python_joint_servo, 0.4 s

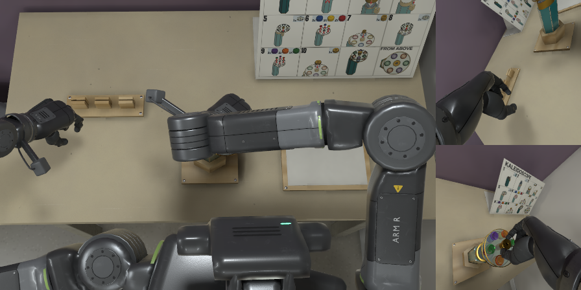R joints 129 -10 -96 101 -87 99 -47, 352 113 227, 0 0 -100, 90 -44 1, 12, tips 15 28 124, 15 66 126, 6 44 70, -10 41 62, -21 41 56. L joints 109 121 -97 126 100 -63 -24, 278 453 128, 0 1 -100, -90 44 1, 13, tips 15 -27 125, 15 -67 125, 7 -44 74, -10 -40 66, -21 -39 60. Torso joints 229. Base. Camera 39 51 1091, 30 7 -95, 25 -97 1
right.servo_j([2.245, -0.177, -1.675, 1.755, -1.518, 1.729, -0.829])
right.gripper.move(0.012)
right.move_thumb(0.015, 0.028, 0.124)
right.move_index(0.015, 0.066, 0.126)
right.move_middle(0.006, 0.044, 0.070)
right.move_ring(-0.010, 0.041, 0.062)
right.move_little(-0.021, 0.041, 0.056)
left.servo_j([1.903, 2.115, -1.694, 2.198, 1.753, -1.104, -0.418])
left.gripper.move(0.013)
left.move_thumb(0.015, -0.027, 0.125)
left.move_index(0.015, -0.067, 0.125)
left.move_middle(0.007, -0.044, 0.074)
left.move_ring(-0.010, -0.040, 0.066)
left.move_little(-0.021, -0.039, 0.060)
torso.move(0.229)
base.move(0.000, 0.000, 0.000)

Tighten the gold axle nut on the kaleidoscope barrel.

right.gripper.move(0.009)
right.move_thumb(0.000, 0.032, 0.124)
right.move_index(0.030, 0.064, 0.126)
right.move_middle(0.006, 0.044, 0.069)
right.move_little(-0.021, 0.041, 0.055)
left.move_index(0.015, -0.066, 0.125)
